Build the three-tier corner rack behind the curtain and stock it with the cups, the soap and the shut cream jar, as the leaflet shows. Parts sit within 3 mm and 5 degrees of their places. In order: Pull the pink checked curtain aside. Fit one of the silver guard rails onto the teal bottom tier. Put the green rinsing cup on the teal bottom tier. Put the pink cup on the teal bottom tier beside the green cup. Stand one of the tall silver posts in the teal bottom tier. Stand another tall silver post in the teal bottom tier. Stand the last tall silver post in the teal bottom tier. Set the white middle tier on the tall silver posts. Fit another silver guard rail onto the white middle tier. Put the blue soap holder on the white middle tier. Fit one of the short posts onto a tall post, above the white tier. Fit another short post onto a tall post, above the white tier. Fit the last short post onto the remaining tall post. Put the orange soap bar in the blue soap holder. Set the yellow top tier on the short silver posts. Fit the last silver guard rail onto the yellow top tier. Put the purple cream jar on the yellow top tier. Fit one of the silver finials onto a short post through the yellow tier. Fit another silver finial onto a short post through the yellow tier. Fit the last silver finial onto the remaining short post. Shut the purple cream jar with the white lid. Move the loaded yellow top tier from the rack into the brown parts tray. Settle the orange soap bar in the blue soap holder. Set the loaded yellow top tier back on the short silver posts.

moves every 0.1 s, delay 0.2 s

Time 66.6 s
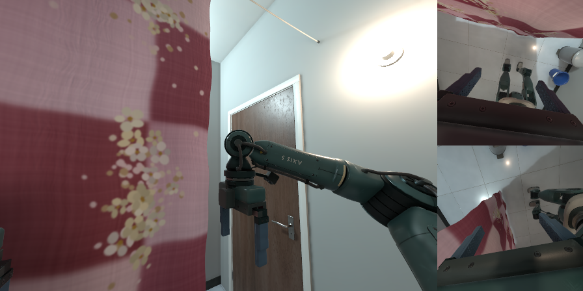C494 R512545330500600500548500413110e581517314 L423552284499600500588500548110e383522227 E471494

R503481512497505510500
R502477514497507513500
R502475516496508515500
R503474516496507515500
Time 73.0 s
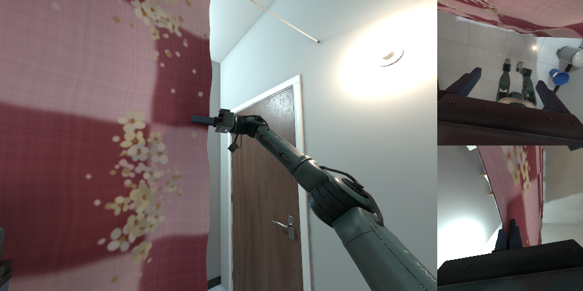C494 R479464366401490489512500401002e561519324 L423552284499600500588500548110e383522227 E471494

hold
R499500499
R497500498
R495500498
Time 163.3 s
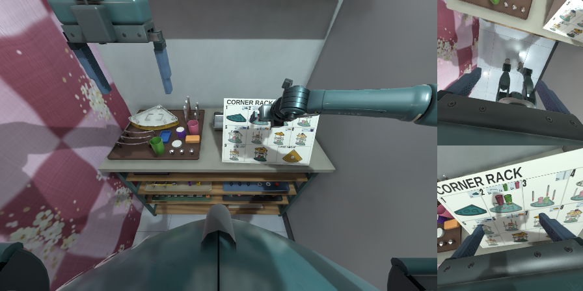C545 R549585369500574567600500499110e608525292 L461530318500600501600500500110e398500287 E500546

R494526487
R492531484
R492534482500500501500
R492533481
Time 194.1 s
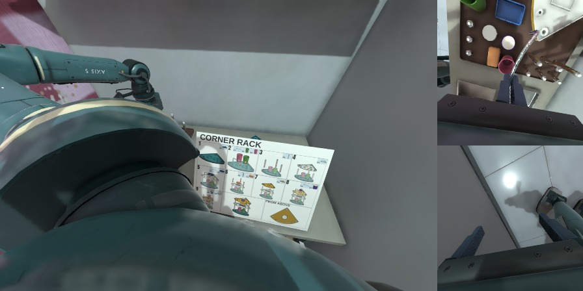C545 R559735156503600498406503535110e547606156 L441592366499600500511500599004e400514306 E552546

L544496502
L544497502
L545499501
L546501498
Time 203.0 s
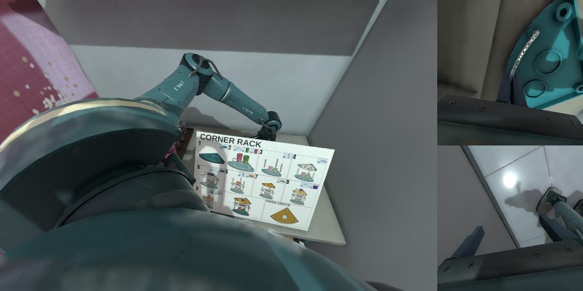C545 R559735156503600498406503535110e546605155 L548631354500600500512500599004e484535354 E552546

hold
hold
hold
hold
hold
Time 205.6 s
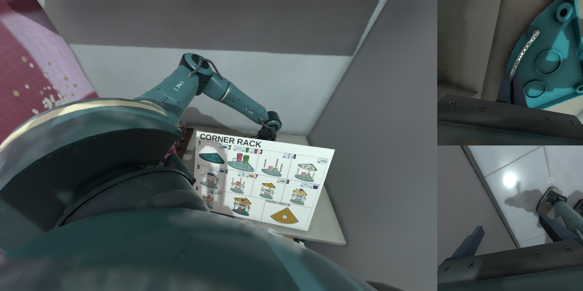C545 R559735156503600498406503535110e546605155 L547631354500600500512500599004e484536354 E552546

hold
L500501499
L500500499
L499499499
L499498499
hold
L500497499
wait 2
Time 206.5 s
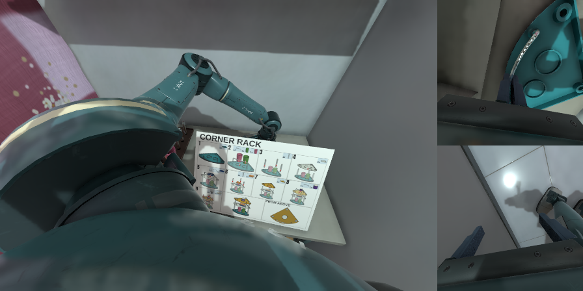C545 R559735156503600498406503535110e546605155 L547631354500600500512500599004e483535353 E552546

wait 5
L500501500
hold
L500502500
L500503500
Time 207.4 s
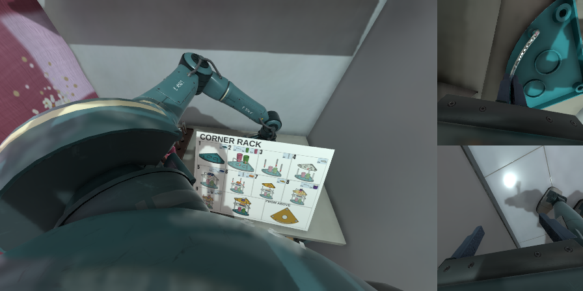C545 R559735156503600498406503535110e546605155 L547630354500600500512500599004e484535354 E552546

hold
L499503499
L500504499
L500505500
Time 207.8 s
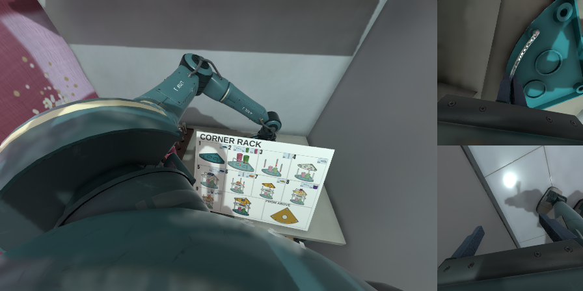C545 R559735156503600498406503535110e546605155 L547631354500600500512500599004e484536354 E552546

L500506500
L500507500
L500508500
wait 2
L501501501
hold
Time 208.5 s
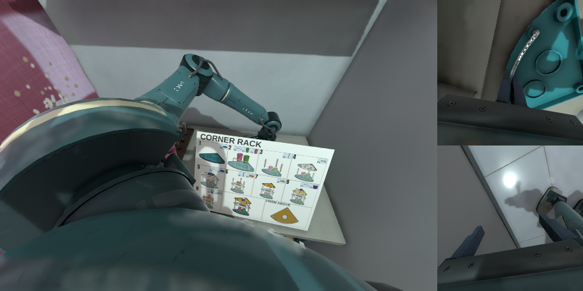C545 R559735156503600498406503535110e546606155 L548631354500600500512500599004e484536354 E552546

hold
hold
L500500500
hold
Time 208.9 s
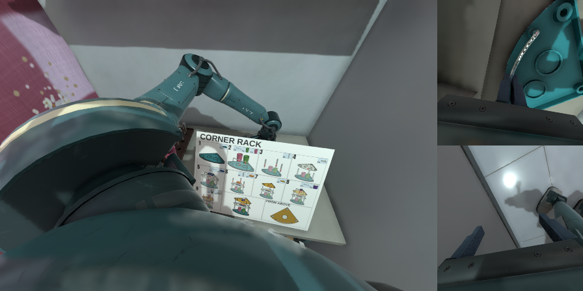C545 R559735156503600498406503535110e546605155 L548631354500600500512500599004e484536354 E552546

hold
hold
L500500500500500500531
hold
hold
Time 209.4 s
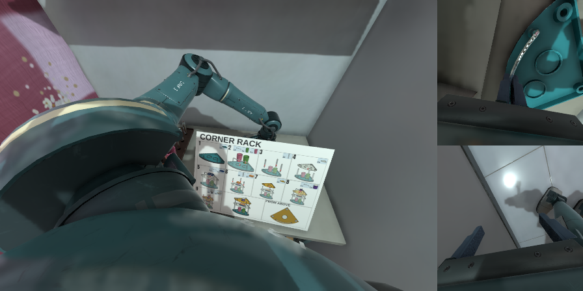C545 R559735156503600498406503535110e546605155 L547631354500600500512500599004e484536354 E552546

hold
hold
hold
hold
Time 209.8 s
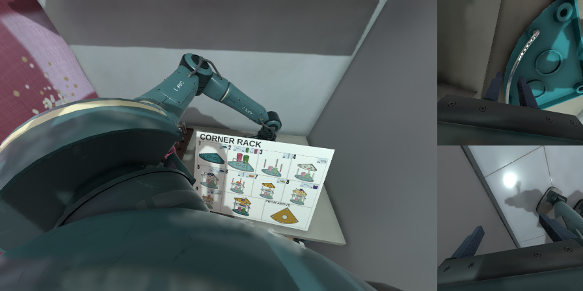C545 R559735156503600498406503535110e546605155 L547631354500600500512500599035e484536354 E552546

L500496499
L499490499
L499479500
L498470502
L498465505500505500500
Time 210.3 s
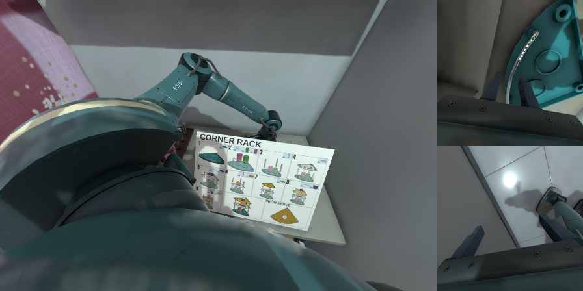C545 R559735156503600498406503535110e546605155 L547629354500600500512500599035e483535354 E552546

L497465509500510500500
L496466511500513500500
L495468512499514501500
L495469512499514501500
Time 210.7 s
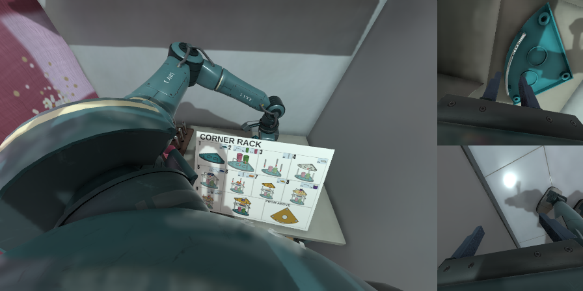C545 R559735156503600498406503535110e546605155 L546615356500600500519500598035e478529354 E552546

L495471513500514500500
L496475512500512500500
L497481509500509500500e496491499
L498489505
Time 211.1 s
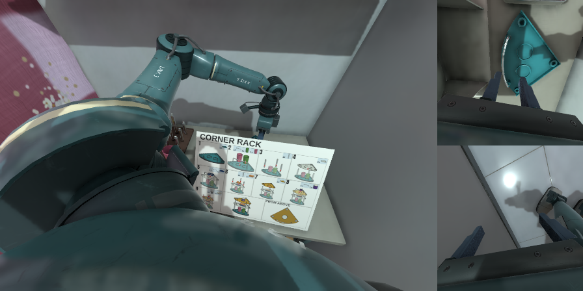C545 R559735156503600498406503535110e546605155 L544602361500600500539501592035e472525354 E552546

hold
hold
hold
hold
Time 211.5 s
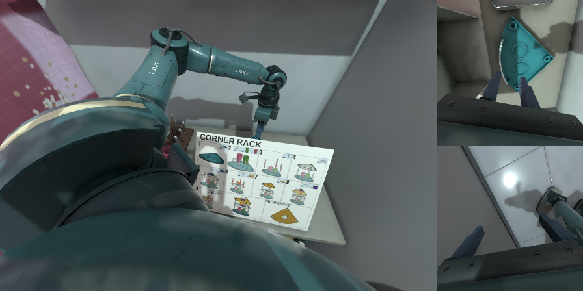C545 R559735156503600498406503535110e546606155 L543597364500600500546501589035e471523354 E552546

hold
L501500500
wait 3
L491501501500500500540
L480500502500499500540
L467497504500498500540
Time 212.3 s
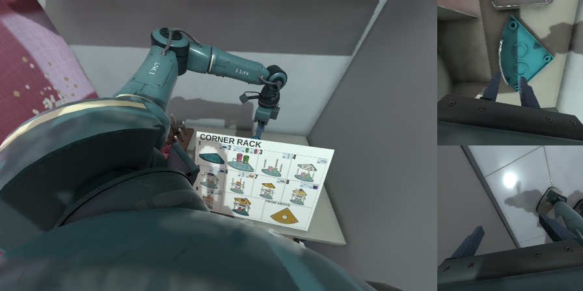C545 R559735156503600498406503535110e546606155 L543597364500600500546501589035e471523354 E552546

L459495506500498500540
L456496507500497501536
L456498507500497501500
L456500505500497500500
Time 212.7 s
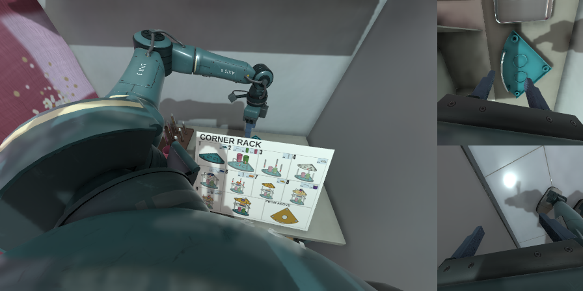C545 R559735156503600498406503535110e546606155 L531596365500600500544500590063e459524353 E552546

L455500504500497500500
L454498503500497501500
L455496503500497501500
L455496503500497500500
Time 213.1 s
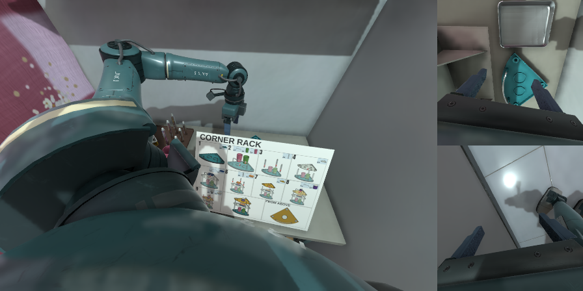C545 R559735156503600498406503535110e546606155 L512595368500600500540500592090e440529349 E552546

L455497504500497500500
L455497504500497501500
L455497503500497501500e471524474
L456498501500497500500
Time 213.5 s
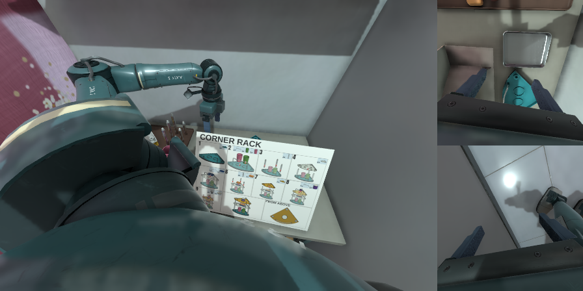C545 R559735156503600498406503535110e546606155 L493594369500600500536500593090e423536340 E552546

L457499499500498500500
L458499495500498501500
L459500491
L460502487
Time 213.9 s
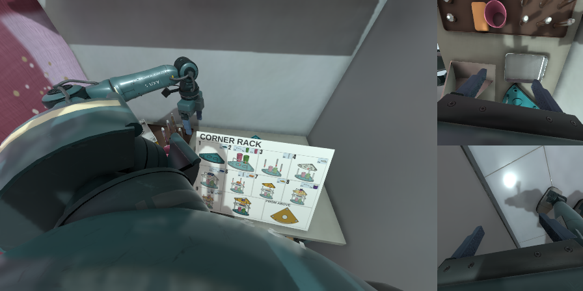C545 R559735156503600498406503535110e546605155 L474592370500600500532500595090e412546328 E552546

L460504484e479503464
L460506482e479497462
L460506480e480493460
L460504479e482492459
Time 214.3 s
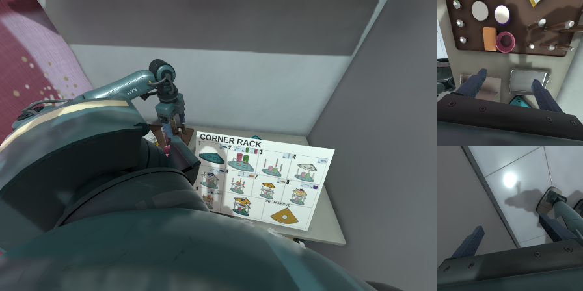C545 R559735156503600498406503535110e546606155 L457593365500600500531500595090e403551314 E552546

Re500500500 L460502479e485488458
L461502479e488486458
L462503479e491490459
L461503478e495497459
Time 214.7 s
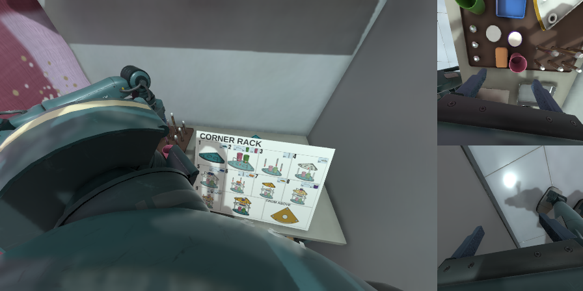C545 R559734156503600498406503535110e546605154 L440594356499600500531500595090e395547296 E552546

L462502477e497495461
L472502483e497468473
L484503490e499439489
L490503494499500500500e505422503
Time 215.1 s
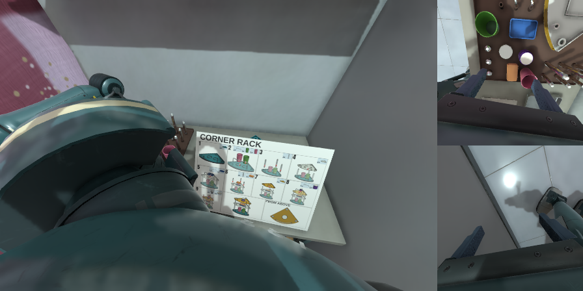C545 R559735156503600498406504534110e546606155 L423596347499600500531500595090e392544279 E552546

L490504494e515418512
L489504494e522425517
L489503494e523442518
L487505493e520459515
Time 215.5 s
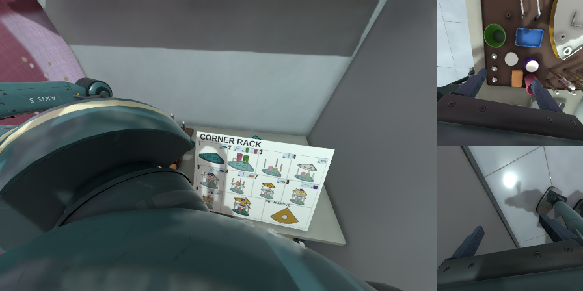C545 R559734156503600498406503535110e546605154 L417597343499600499532501595090e394515278 E552546

L480514489e511479508
L474521485e501497501
L476521486e499502501
L484516491e501499506
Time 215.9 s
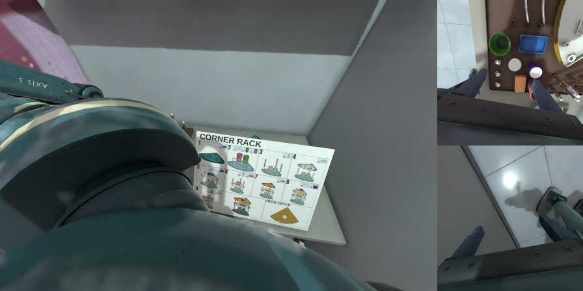C545 R559734156503600498406503535110e546605154 L411600340499600500531501595090e402496284 E552546

L492509496
hold
hold
L500500499
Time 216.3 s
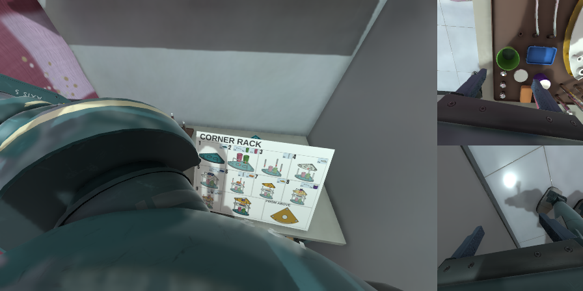C545 R559735156503600498406503535110e546605155 L404607336500600500531500595090e402497286 E552546

L498504499e501499504
L495509499501499500500e501500508
L492516498e501502513
L491520497
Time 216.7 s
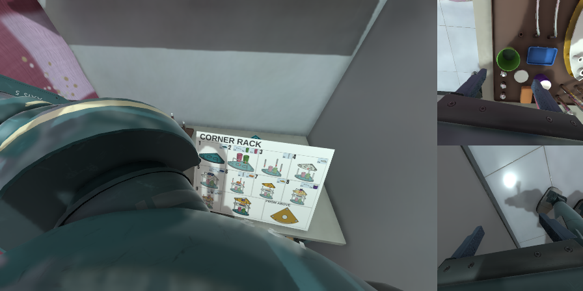C545 R559735156503600498406503535110e546605155 L403608336499600500531500595090e402497287 E552546

L493524497
L494525499
L496526499
L497525499
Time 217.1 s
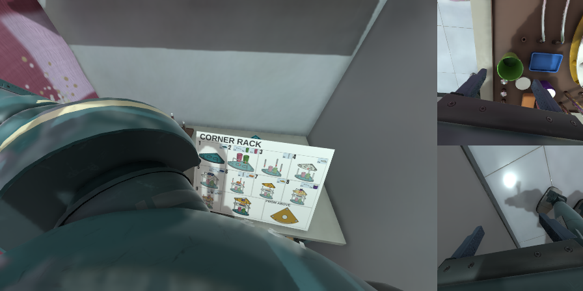C545 R559735156503600498406503535110e546605155 L400616334500600501531500595090e401500292 E552546

L498521499
L499515500
L499508500
hold
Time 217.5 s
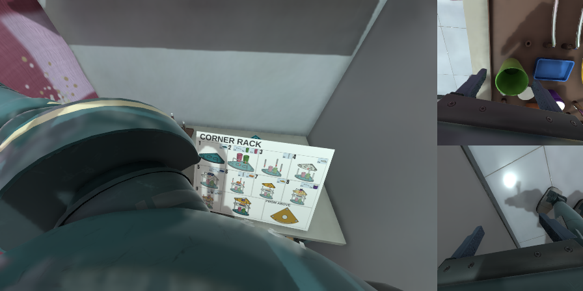C545 R559735156503600498406503535110e546605155 L399627334500600500531500595090e400507297 E552546

hold
hold
L501500502500500500497
L502500504500500500497
L502500503
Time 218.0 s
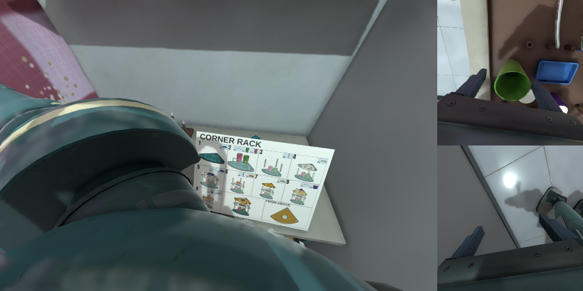C545 R559735156503600498406503535110e546605155 L398629334499600501531500595090e400508299 E552546

L501500501
hold
L500500500500500500497
L500500500500500500497
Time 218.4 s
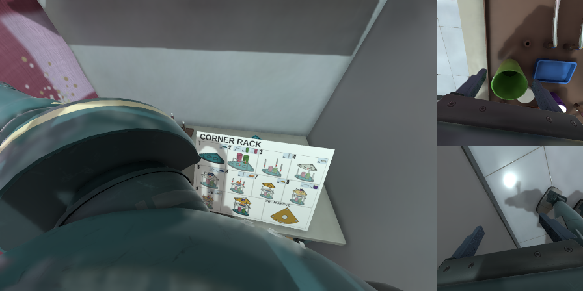C545 R559735156503600498406503535110e546605155 L399629335499600501531500595089e400508300 E552546

hold
L500500500500500500497
hold
L500500500500499500497
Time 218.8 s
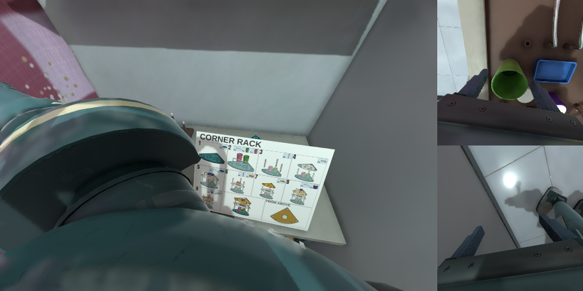C545 R559735156503600498406503535110e546605155 L399629335499600501531500595084e400508300 E552546

hold
L500500500500500500497
hold
L500500500500500500497
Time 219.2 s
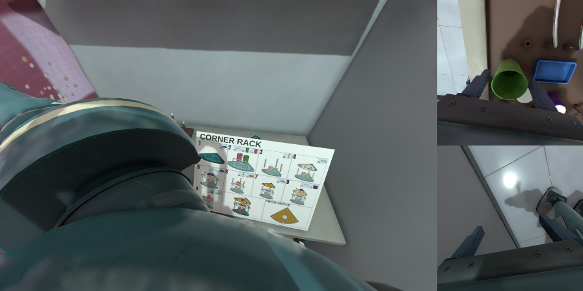C545 R559735156503600498406503535110e546605155 L399629335499600501530500595078e400508300 E552546

hold
L500500500500500500497
hold
L500500500500500500497
